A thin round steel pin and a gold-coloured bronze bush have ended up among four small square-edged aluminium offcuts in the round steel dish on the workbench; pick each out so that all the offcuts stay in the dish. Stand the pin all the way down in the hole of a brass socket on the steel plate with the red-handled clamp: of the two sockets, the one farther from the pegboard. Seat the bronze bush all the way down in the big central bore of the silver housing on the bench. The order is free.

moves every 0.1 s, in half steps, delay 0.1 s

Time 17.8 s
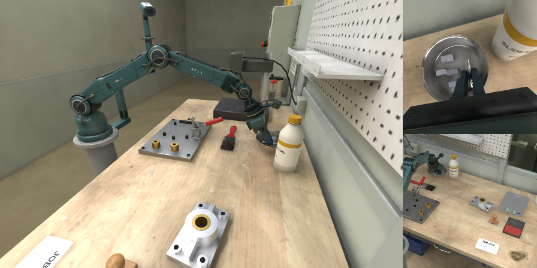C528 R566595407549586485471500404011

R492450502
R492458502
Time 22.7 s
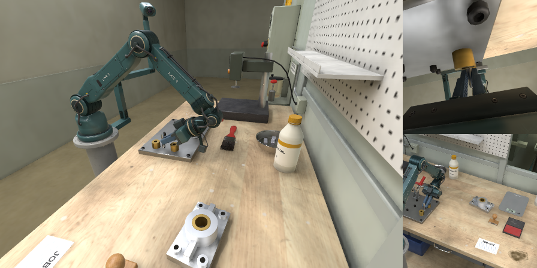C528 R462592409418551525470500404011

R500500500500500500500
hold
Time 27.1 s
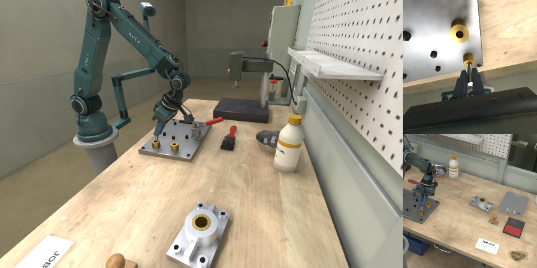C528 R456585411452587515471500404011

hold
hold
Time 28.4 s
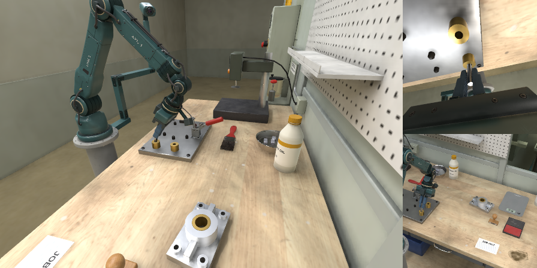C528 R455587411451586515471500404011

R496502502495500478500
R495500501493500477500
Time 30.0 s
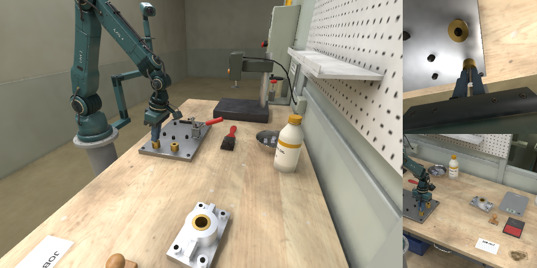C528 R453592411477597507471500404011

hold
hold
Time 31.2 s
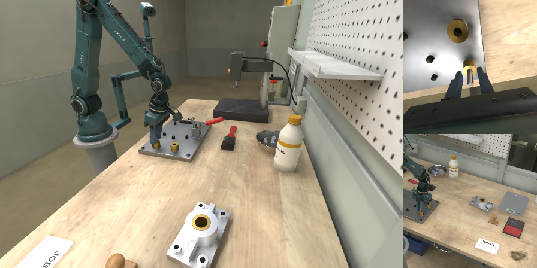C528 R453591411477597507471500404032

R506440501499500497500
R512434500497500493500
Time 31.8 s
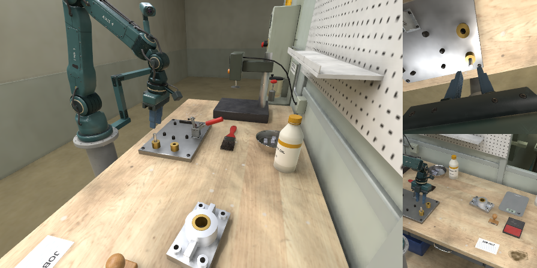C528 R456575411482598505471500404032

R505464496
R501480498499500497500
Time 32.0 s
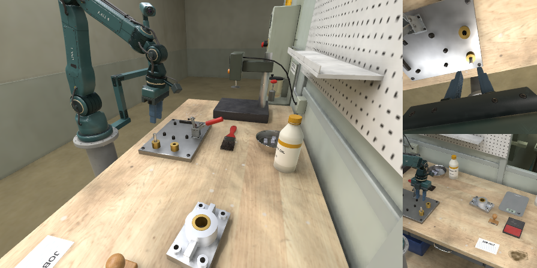C528 R457569411486599504471500404032

R500490500
hold
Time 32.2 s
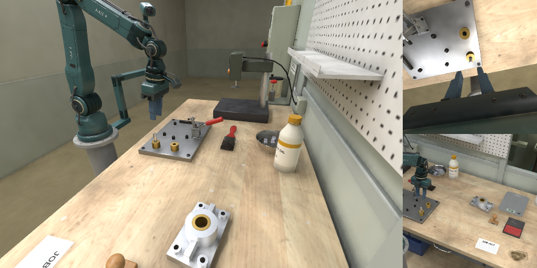C528 R457567411486599504471500404032

hold
hold
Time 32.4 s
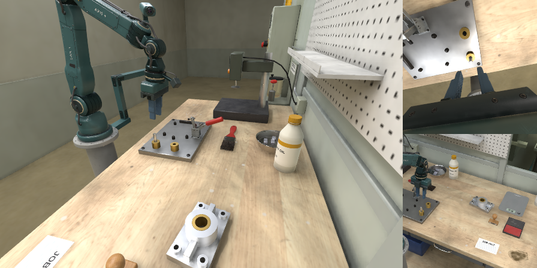C528 R457567411487599504471500404032

hold
hold
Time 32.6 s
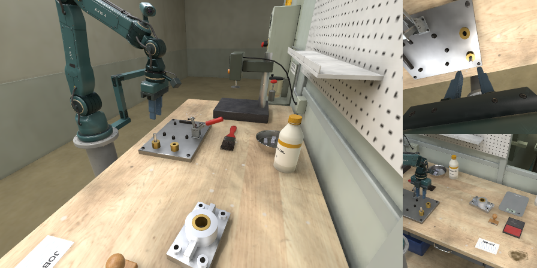C528 R457567411487599504471500404032

hold
hold
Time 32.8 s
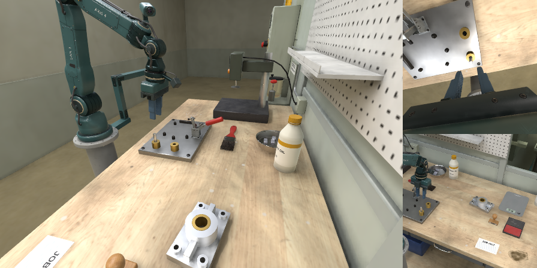C528 R457567411487599504471500404032

hold
hold
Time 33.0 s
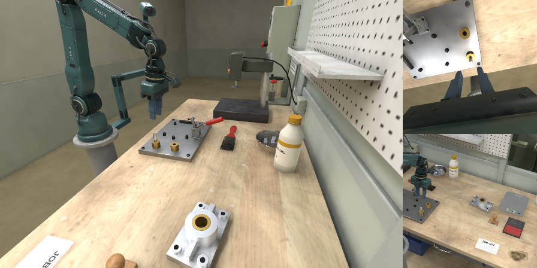C528 R457567411487599504471500404032

done
